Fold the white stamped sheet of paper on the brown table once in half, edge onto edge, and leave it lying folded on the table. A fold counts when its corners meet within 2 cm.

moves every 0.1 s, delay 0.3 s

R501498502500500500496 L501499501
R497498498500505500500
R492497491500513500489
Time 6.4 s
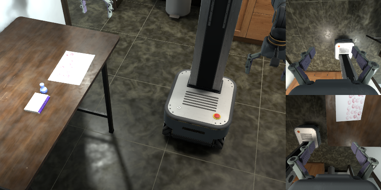C546 R449683548500600500405500530106e465583615 L605683452500600500404500530106e629636529

R486497483500523501500
R482496476500532501489
R479495471500537501500
R478493469500539500490 L502500500
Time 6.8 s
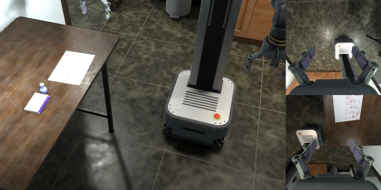C546 R446683546500600500409500542095e469594617 L605683452500600500404500530106e629636529

R478491469500540501500
R477488469500540501500
R478484471500540501500
R478480472500540501500
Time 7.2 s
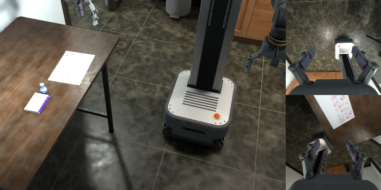C546 R438681535501600500437500578081e475612607 L605683452500600500404500530106e629636529

R479477474500541501500
R480474475500541502500
R484474479500536502500
R488477484500529501500
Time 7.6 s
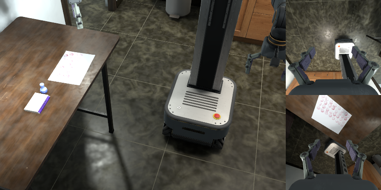C546 R430675525501600500481500598081e476616591 L605683452500600500404500530106e629637529

R493484491500519501500
R497491496500510501500
hold
hold
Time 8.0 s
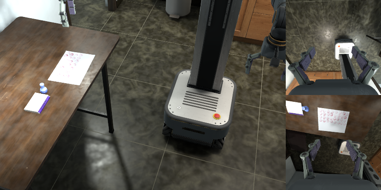C546 R424668518501600500518500598081e476614582 L605683452500600500404500530106e629637529

hold
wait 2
R502497502
R503497502
hold
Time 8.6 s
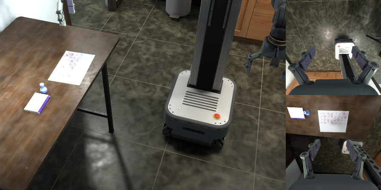C546 R424667518500600500521500598081e476614581 L605683452500600500404500530106e629637529

hold
hold
hold
R501501501e500503497 L501502501e499502498
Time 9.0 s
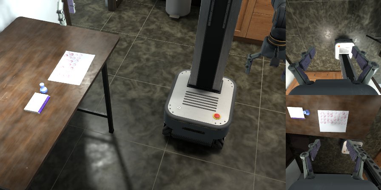C546 R424667518500600500521500598081e476614582 L605683452500600500404500530106e629637529

R501506501e500508497 L501508501e499507498
R502514501e500515497 L501515501e499515498
R502520501e501522497 L501521501e499520498
R502527501e501526497 L501527500e500524499
R501530501e502527497 L501531500e500525499
R501529501e502527497 L501530501e500525499
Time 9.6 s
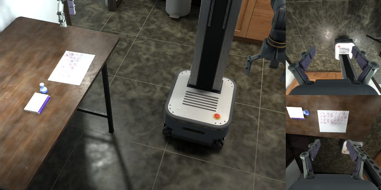C546 R424670518500600500521500598081e476618581 L605687452500600500404500530106e629641529

R502526501e501526497 L501526501e500525499
R502524501e501526497 L501524501e500525499
R502523501e500525497 L501523501e500525498
R501523501e500525497 L501524501e500525498
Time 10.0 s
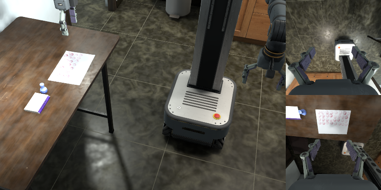C546 R424681518500600500521500598081e477627581 L605698452500600500404500530106e629650529

R501524500e500525497 L501525500e500525498
R501524501e500526497 L501525500e500525498
R502524501e500526498 L501525500e500525498
R502523501e500526498 L502524501e500525499
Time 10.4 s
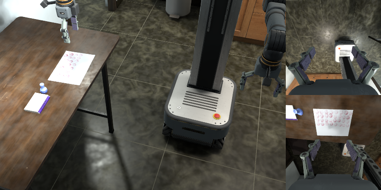C546 R424690518500600500521500598081e477636581 L605706452500600500404500530106e629659529

R502524501e501526498 L502524501e500525499
R501524501e500525497 L501524501e500525499
R501524501e500525497 L501525501e499525499
R501524501e500525497 L501525501e499525499
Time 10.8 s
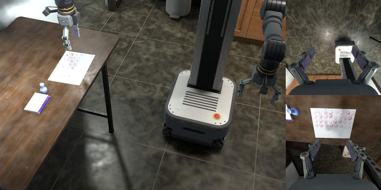C546 R424699518500600500521500598081e477645581 L605715452500600500404500530106e629668529

R501522501e500525498 L501523501e499525498
R502517501e499524499 L501518501e499524498
R502510501e499517498 L501511500e499517498
hold
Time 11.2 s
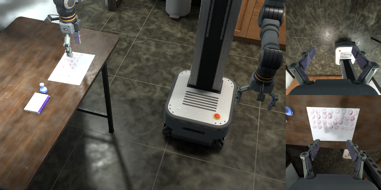C546 R424708518500600500521500598081e477654581 L605724452500600500404500530106e629677529

R501500501
hold
L501500501
hold
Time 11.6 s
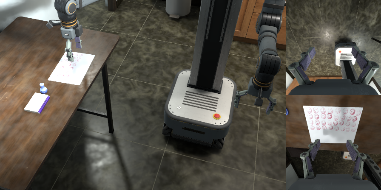C546 R425712518500600500521500598081e476659582 L605728452500600500404500530106e629682529

hold
R497508502
R492518503
R487532504
R486539504
R490537504
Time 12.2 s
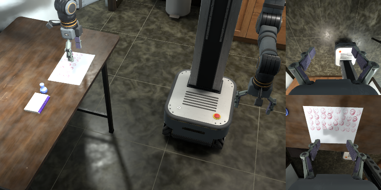C546 R424713519500600500521500598081e476659580 L605728452500600500404500530106e629681529

R495530503
R498517502
hold
R501501501
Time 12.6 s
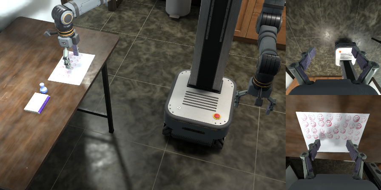C546 R419726520501600501521499598081e478659574 L605728452500600500404500530106e629681529

hold
hold
hold
R501501501
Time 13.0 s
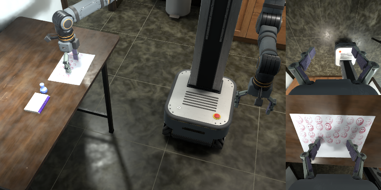C546 R419730520500600500521500598081e479659573 L605728452500600500404500530106e629681529

R501503501
R501505501
R502505501
R502498501
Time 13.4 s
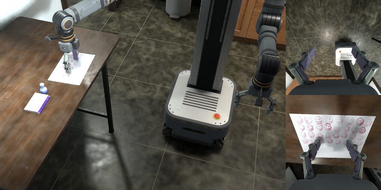C546 R419730520500600500521500598081e479659573 L605728452500600500404500530106e629681529

hold
hold
hold
hold
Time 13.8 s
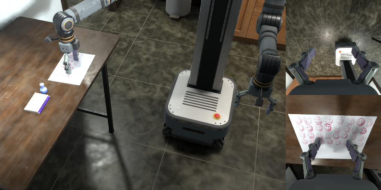C546 R419731520500600500521500598081e479659573 L605728452500600500404500530106e629681529

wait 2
R501499501
R500500500499500500493
hold
R501499500500500500490
R501499500500500500500
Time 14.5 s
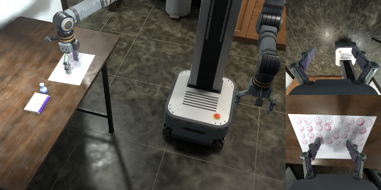C546 R418731520500600500521500598081e479659573 L605728452500600500404500530106e629681529

R501500500500500500490
R501500501500500500490
R502501501500500500490
R502501501500500500490
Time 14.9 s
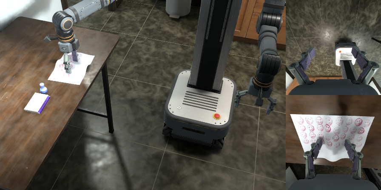C546 R418730519500600500521500598071e479658572 L605728452500600500404500530106e629681529

R502501501500500500490
R501502502500500500490
hold
hold
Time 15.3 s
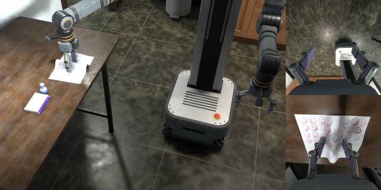C546 R418729519500600500521500598050e479658572 L605728452500600500404500530106e629681529

R501499501500500500495
R501497501
R501496501500500500490
R502493501500500500490
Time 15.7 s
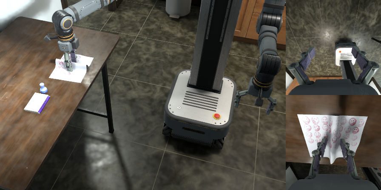C546 R418729519500600500521500598042e479658572 L605728452500600500404500530106e629681529

R502490501500500500490
R502489501500500500490
R501490502500500500490
R501491501500500500492
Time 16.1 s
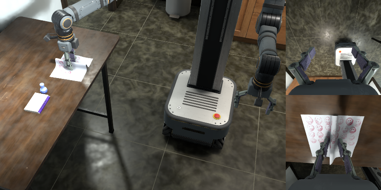C546 R418728519500600500521500598028e478658574 L605728452500600500404500530106e629681529

R501492501500500500493
R502493501500500500495
R502492501
R502490501
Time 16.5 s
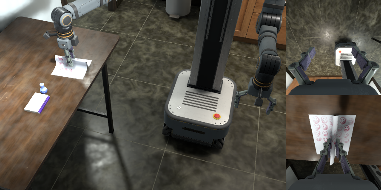C546 R418725519500600500521500598010e478658575 L605728452500600500404500530106e629681529

R501486500499500500500
R499481494494500501500
R498476488488500502500
R497473482484500503500
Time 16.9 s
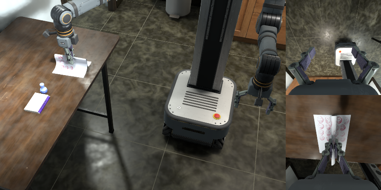C546 R418723519500600500521500598003e477658576 L605728452500600500404500530106e629681529

R497473482484500503495
R499481487489500502500
R500490494494500501500
R501496498
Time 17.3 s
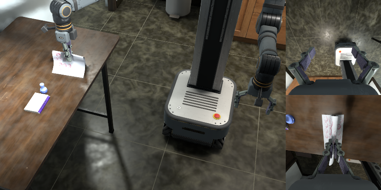C546 R417715515497599487521513597003e475657582 L605728452500600500404500530106e629681529

hold
hold
hold
hold
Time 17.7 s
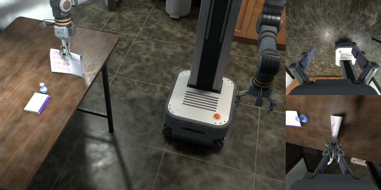C546 R417711512496598479521521596002e474656584 L605728452500600500404500530106e629681529

R500501496492500502500
R499504490485500504500
R498506487479500505500
R498506487477500505500
R500510496477500505500
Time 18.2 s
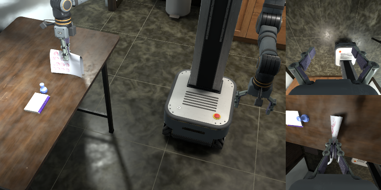C546 R416712511494596473520528594002e474657587 L605728452500600500404500530106e629681529

R502514506479500505500
R504515514486500503500
R504513515493500501533
R503509511
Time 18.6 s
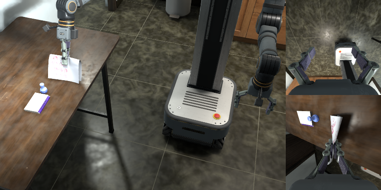C546 R416716508489585449518552584002e473656600 L605728452500600500404500530106e629681529

R502506506501500500540
R502503503505500499540
R502503502509500498540
R502501503513500497540
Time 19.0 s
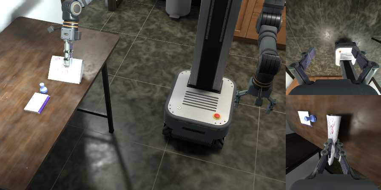C546 R417720512488582444517557580021e473655606 L605728452500600500404500530106e629681529

R502500504515500497532
R502495505516500497500
R502488505516500497500
R502478505515500497500
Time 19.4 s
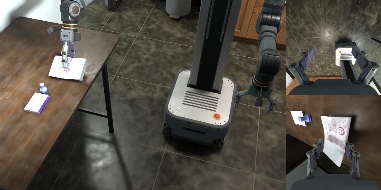C546 R417722513491589456519545587076e474657599 L605728452500600500404500530106e629681529

R502470504514500497500
R502466504513500497500
R502467504512499498500
R502475505509489499500
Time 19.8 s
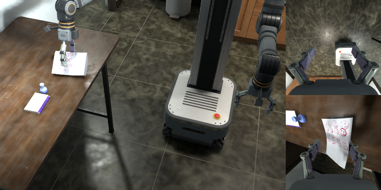C546 R417716514495596472520528594080e474657592 L605728452500600500404500530106e629681529

R503485507506477500500
R504493510505462500500
R504497513506452501500
R505500514506446502500
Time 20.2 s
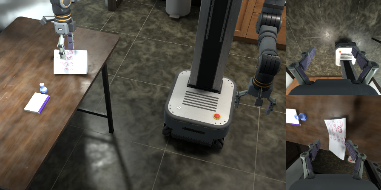C546 R417707516498599484509517598080e473655586 L605728452500600500404500530106e629681529

R505502514506445503500
R505505513506444503500
R504507512505444504500
R503508511504444505500
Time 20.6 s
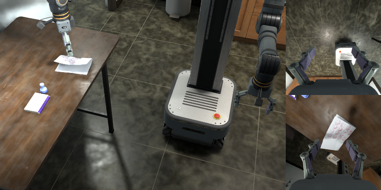C546 R418707520504600491451510587080e473654584 L605728452500600500404500530106e629681529

R502508510503447506500
R502505507502463504500
R502502504501481502500
hold
